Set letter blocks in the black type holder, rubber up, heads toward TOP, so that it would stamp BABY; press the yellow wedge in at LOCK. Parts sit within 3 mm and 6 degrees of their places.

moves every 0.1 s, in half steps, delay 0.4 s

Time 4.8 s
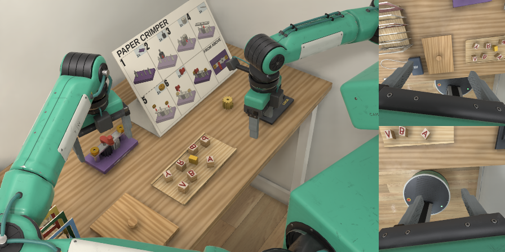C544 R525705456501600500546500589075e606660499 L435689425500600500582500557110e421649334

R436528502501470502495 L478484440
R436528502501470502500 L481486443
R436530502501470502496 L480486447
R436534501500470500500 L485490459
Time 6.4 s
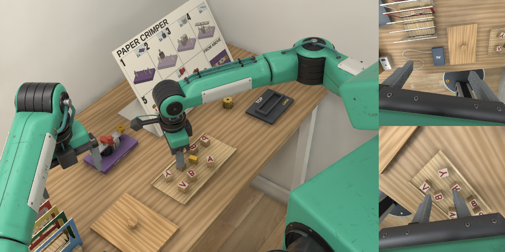C544 R471734456500600499463501593041e561675480 L424684400500600500582500557110e422653310

hold
R502498499
hold
hold
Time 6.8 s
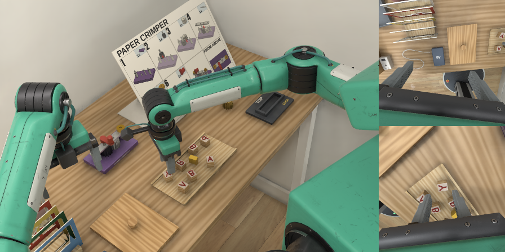C544 R466738455500600500456500590041e557677476 L424684400500600500582500557110e422653310

hold
L504496499
R504496499 L506494498
hold
R504496499
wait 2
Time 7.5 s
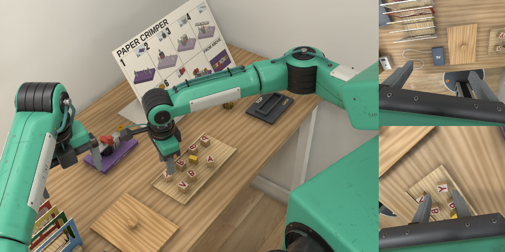C544 R466738455500600500456500590041e557677477 L424683400500600500582500557110e422653310

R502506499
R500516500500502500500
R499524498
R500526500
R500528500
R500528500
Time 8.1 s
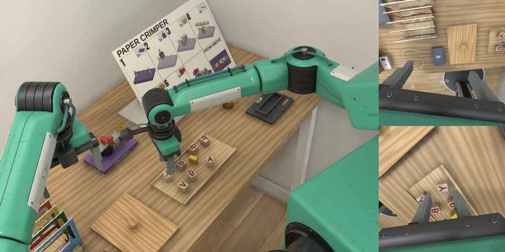C544 R466739455500600500456500590041e557678476 L425683400500600500582500557110e422653310

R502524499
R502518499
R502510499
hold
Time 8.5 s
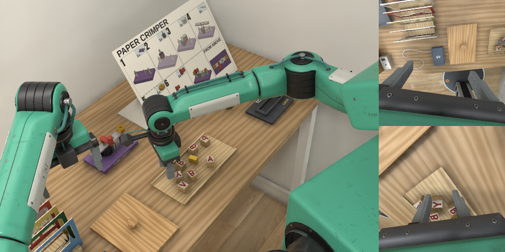C544 R465745455500600500457500590041e556681475 L425683400500600500582500557110e422653310

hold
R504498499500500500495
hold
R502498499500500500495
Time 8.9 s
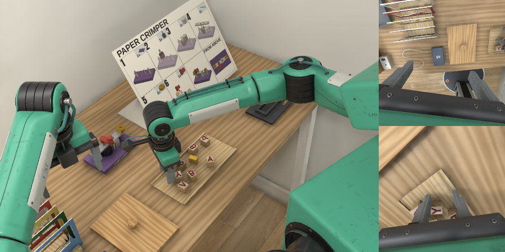C544 R465749455500600500457500590041e556683475 L425683400500600500582500557110e422653310

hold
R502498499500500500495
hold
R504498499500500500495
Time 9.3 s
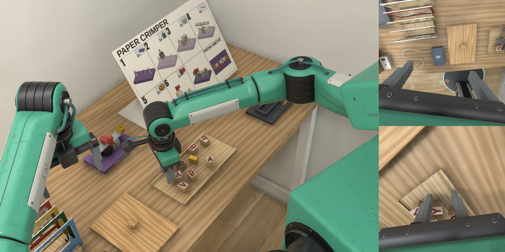C544 R465749455500600500457500590031e556683475 L425683400500600500582500557110e422653310

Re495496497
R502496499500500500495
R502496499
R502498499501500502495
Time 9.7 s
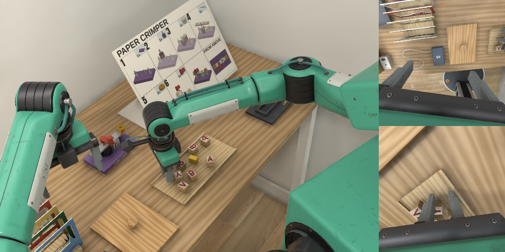C544 R465749455500600500457500590021e556683475 L425683400500600500582500557110e422653310

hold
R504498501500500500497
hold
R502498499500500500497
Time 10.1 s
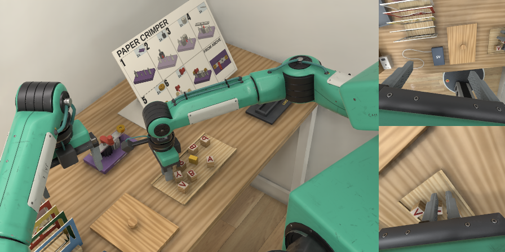C544 R465748455500600500457500590011e556682475 L425683400500600500582500557110e422653310

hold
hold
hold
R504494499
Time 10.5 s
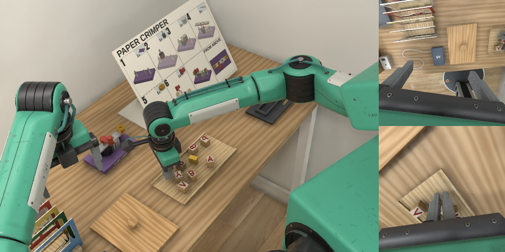C544 R465749455500600500457500590000e556682475 L425683400500600500582500557110e422653310

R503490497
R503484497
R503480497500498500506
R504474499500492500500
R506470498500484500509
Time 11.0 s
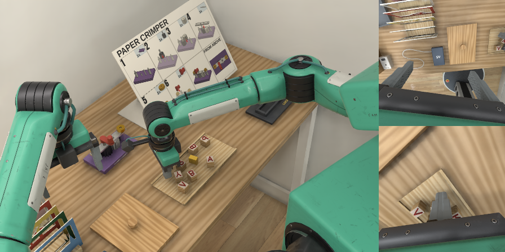C544 R465748455500600500457500590000e556682475 L425683400500600500582500557110e422653310

R506474498500476500500
R508480498500468500503
R508488500500466500500
R510492499500464500503e503490503
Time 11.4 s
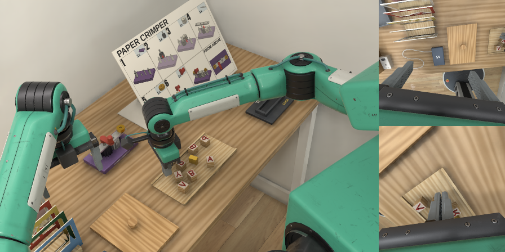C544 R465743455500600500452500587008e556680476 L425683400500600500582500557110e422653310

R510494499500464500500
R511496501500466500503
R510496499500466500500
R510498497500464500500
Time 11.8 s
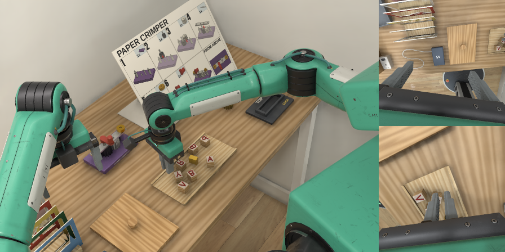C544 R467741454500600500432500573014e557678477 L425683400500600500582500557110e422653310

R510496497500464500500
R510498499500466500504
R510498499500466500500
R510500497498466501500
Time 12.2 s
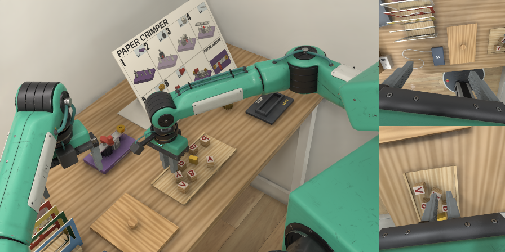C544 R468740454500600500415500553017e558677478 L425683400500600500582500557110e422653310

R510500497500464500500
R510500499500466500503e505494503
R510498499501466502500
R508498500501466502500
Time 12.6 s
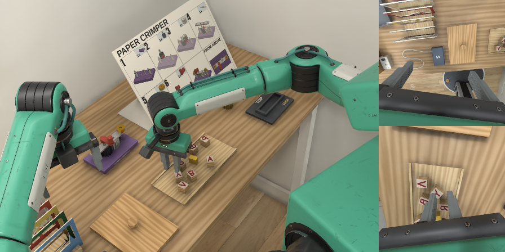C544 R470740454500600500405500530021e560678479 L425683400500600500582500557110e422653310

R508500498500464500500
R508502498500466500503
R508504498500468500500
R508504500500470500500
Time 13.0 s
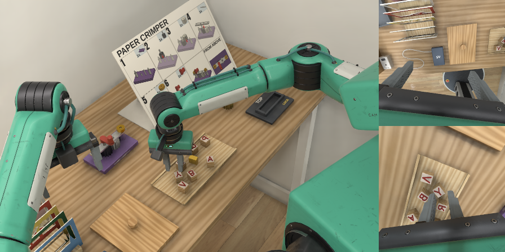C544 R471740454500600500400500505024e561677480 L425683400500600500582500557110e422653310

R506504500500472500500
R504504499500478500500
R504504499500486500500
R504502499500490500500
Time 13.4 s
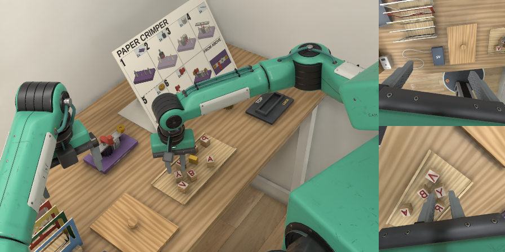C544 R472741454500600500402500481027e562677480 L425683400500600500582500557110e422653310

R504500501
hold
hold
R502498499
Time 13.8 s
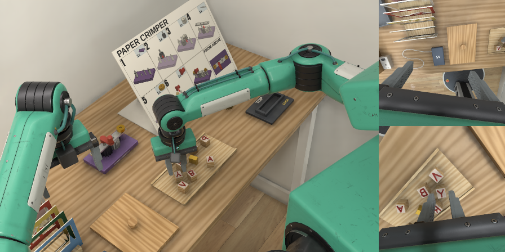C544 R473743454500600500405500469027e562678480 L425683400500600500582500557110e422653310

hold
R501502498
R501508498
R502512499
R502514499
R502514499
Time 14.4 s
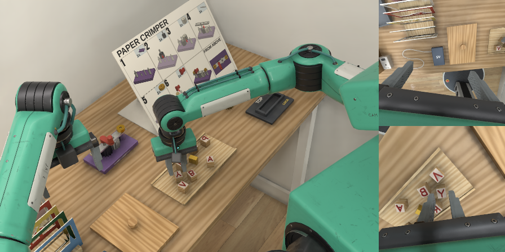C544 R473743454500600500405500468027e562678480 L425683400500600500582500557110e422653310

R502514499
R502512499e497502497
R502510499
R500504500
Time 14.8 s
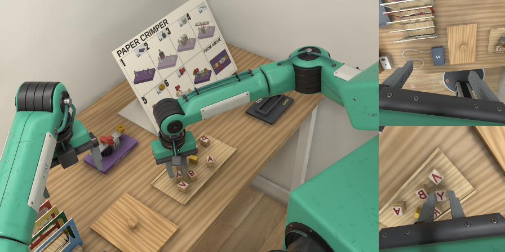C544 R472746454500600500405500468027e561680480 L425683400500600500582500557110e422653310

hold
hold
R504498499500500500496
hold
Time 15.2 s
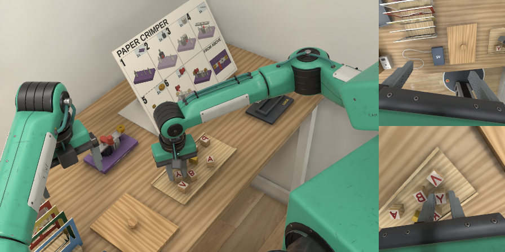C544 R472749454500600500405500468027e561680479 L425683400500600500582500557110e422653310

R504498499500500500496
hold
R502498499501500502496
hold
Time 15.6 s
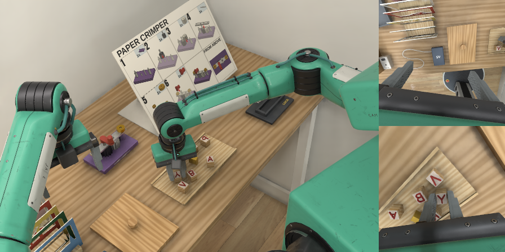C544 R472749454500600500405500468023e561681479 L425683400500600500582500557110e422653310

R502498499500500500500
hold
hold
R504496499
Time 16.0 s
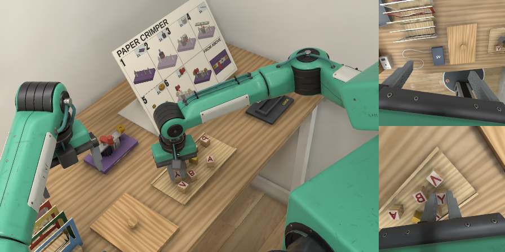C544 R472749454500600500405500468019e561681480 L425683400500600500582500557110e422653310

R504492499
R504484499
R502478499
R502470499
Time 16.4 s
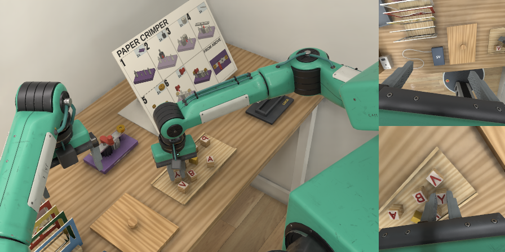C544 R472749454500600500405500468019e561681479 L425683400500600500582500557110e422653310

R502464501500502500500
R503458503500504500500
R503454503500506500500
R505452505500514500500
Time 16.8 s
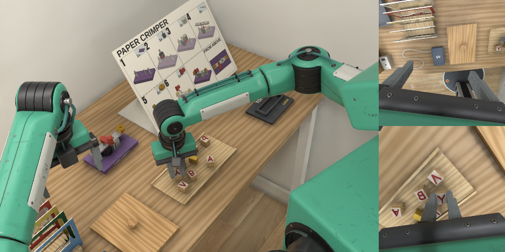C544 R472745454500600500405500468019e561679480 L425683400500600500582500557110e422653310

R513456509500522500500
R524466519500528500500e521482515
R532478527500532500500e530484521
R535484532500536500500
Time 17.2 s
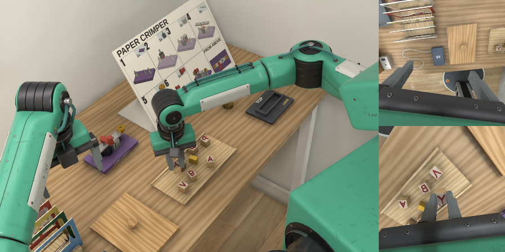C544 R472736455500600500404500474019e562674481 L425683400500600500582500557110e422653310

R538490533500536500500
R538490535500536500500
R541492537500536500500
R540492535500536500500
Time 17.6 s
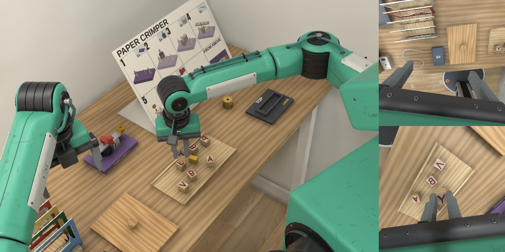C544 R478731460500600500400500496019e568671485 L425683400500600500582500557110e422653310

R540492535500536500500
R540492535500536500500
R540494535500538500500e538496517
R540496535500536500500e540494516
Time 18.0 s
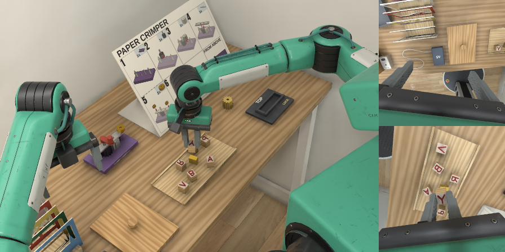C544 R486729467500600500403500523019e576671490 L425683400500600500582500557110e422653310

R540496535500536500500e537494515
R540496535499536498500 Le501496502
R538494535499536498500
R540496535500536500500
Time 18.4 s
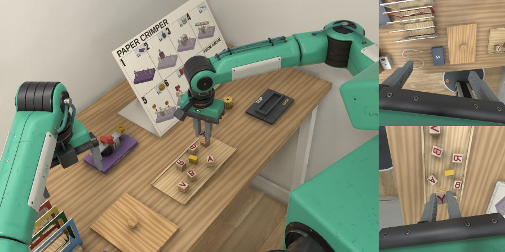C544 R494728475500600500412500548019e585670494 L425683400500600500582500557110e422653310

R540500533500536500500
R538498535500536500500
R538498535500536500500
R536500536500536500500
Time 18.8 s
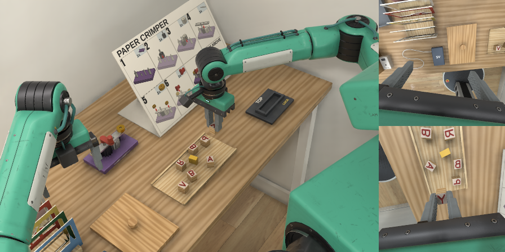C544 R501728482500600500428500569019e594669497 L425683400500600500582500557110e422652310

R536500536500536500500
R538502535500536500500
R538502533500536500500
R538502533500536500500
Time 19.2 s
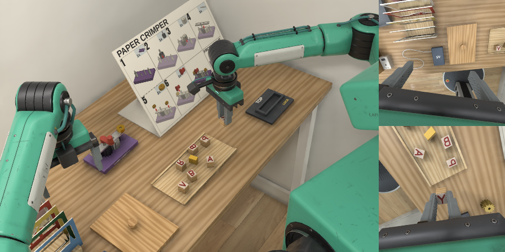C544 R509728490500600500449500586019e602670499 L425683400500600500582500557110e422652310

R536502534500536500500
R535502532500536500500e528500503
R535504532500536500500e530498502
R536504534500536500500e532500502
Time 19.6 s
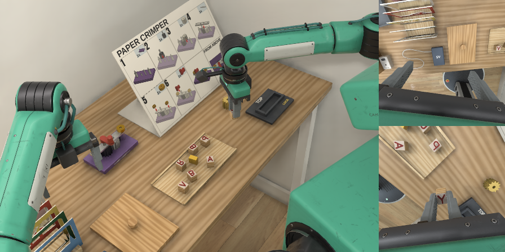C544 R516728497500600500473500596019e610671500 L425683400500600500582500557110e422652310

R536504534500536500500e527504501
R536504534502536499500e527504501 Le499500504
R536504534502536499500e529500500
R534508532500536500500
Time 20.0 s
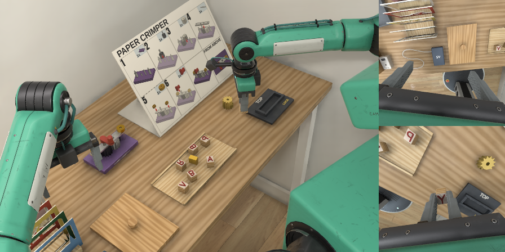C544 R523730504500600500500500600019e617670501 L425683400500600500582500557110e422652310

R531508531500536500500
R532514529500534500500
R532516527501532502500
R529520523501530502500
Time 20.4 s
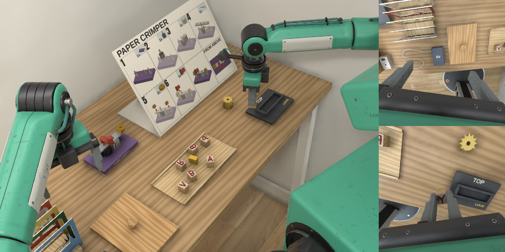C544 R530731512500600500526500597019e623671501 L425683400500600500582500557110e422653310

R526522520500528500500
R521524515500524500500
R516526512500518500500
R511526510502512499500
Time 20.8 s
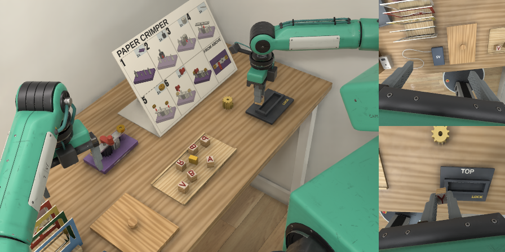C544 R536735518500600500548500588019e628673501 L425683400500600500582500557110e422653310

R505522505502508499500
R502514501500504500500
R502508499
hold
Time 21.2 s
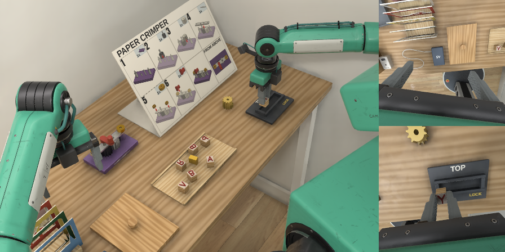C544 R540740521500600500560500580019e630676500 L425683400500600500582500557110e422653310

R502500499
hold
hold
hold
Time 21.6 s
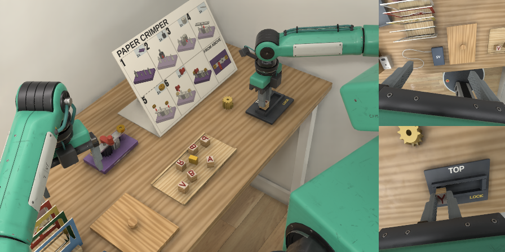C544 R540743521500600500561500579019e630677500 L425683400500600500582500557110e422653310

R504500499
R504504499
R504506499
R502506499
R502506499
R501508498
R501508498e494500500
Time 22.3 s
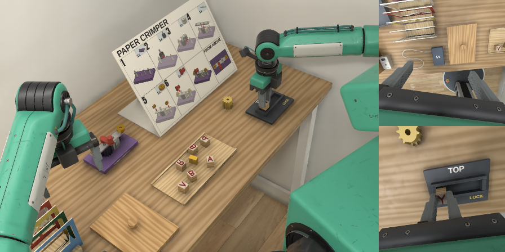C544 R540744521500600500561500579019e630677500 L425683400500600500582500557110e422653310

R503508497e494500500
R502496499e498502501
Re498504501
hold
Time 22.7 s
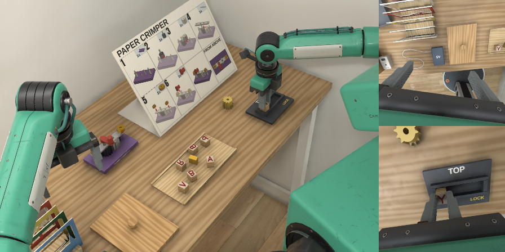C544 R540745521500600500561500579019e630678500 L425683400500600500582500557110e422652310

hold
hold
hold
R503500497
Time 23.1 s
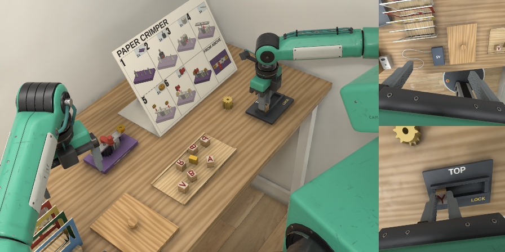C544 R540745521500600500561500579019e630678500 L425683400500600500582500557110e422653310

R503502497500498500500
R503504497
R504506499
R504506499
R504506499
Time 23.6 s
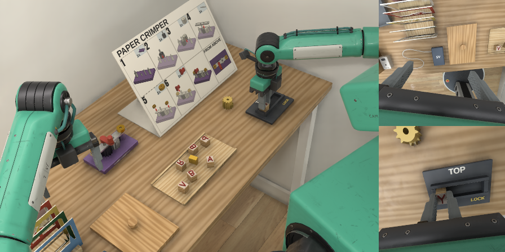C544 R540745521500600500561500579019e630678500 L425683400500600500582500557110e422653310

R503506497
R503504497
R503502497
R503502497
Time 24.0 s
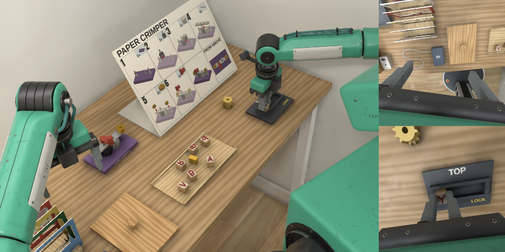C544 R540747521500600500561500579019e630678500 L425683400500600500582500557110e422653310

R504504499
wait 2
R504502499500500500517
hold
R502498499
R501494498
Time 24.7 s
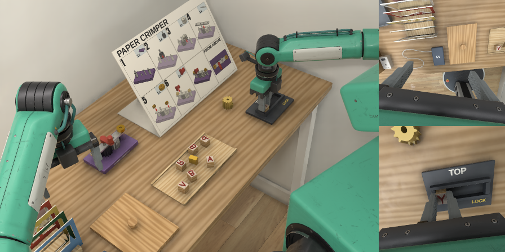C544 R540747521500600500561500579019e630679500 L425683400500600500582500557110e422653310

hold
hold
hold
R502492499
